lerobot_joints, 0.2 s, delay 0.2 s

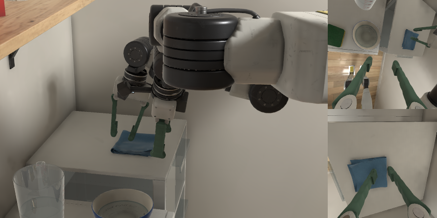R joints 59 -1 -3 70 14 -97 -105, 719 -279 927, 21 1 -98, 97 9 21, 34. L joints 112 16 -97 96 -59 -4 171, 560 -22 1041, 15 -39 -91, 0 -92 39, 64. Torso joints 521. Camera 351 1103 1582, 16 -91 -38, -98 -18 1
{"right_j1.pos": 59.5, "right_j2.pos": -0.8, "right_j3.pos": -3.5, "right_j4.pos": 69.7, "right_j5.pos": 13.9, "right_j6.pos": -96.6, "right_j7.pos": -105.4, "right_grip.pos": 27, "left_j1.pos": 111.9, "left_j2.pos": 16.4, "left_j3.pos": -96.9, "left_j4.pos": 95.8, "left_j5.pos": -59.1, "left_j6.pos": -3.8, "left_j7.pos": 170.6, "left_grip.pos": 52, "t1.pos": 521.5}

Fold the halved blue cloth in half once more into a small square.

{"right_j1.pos": 50.4, "right_j2.pos": -2.0, "right_j3.pos": -4.2, "right_j4.pos": 85.4, "right_j5.pos": 8.6, "right_j6.pos": -105.9, "right_j7.pos": -111.5, "right_grip.pos": 28, "left_j1.pos": 111.9, "left_j2.pos": 16.4, "left_j3.pos": -96.9, "left_j4.pos": 95.9, "left_j5.pos": -59.1, "left_j6.pos": -3.9, "left_j7.pos": 170.7, "left_grip.pos": 52, "t1.pos": 521.4}
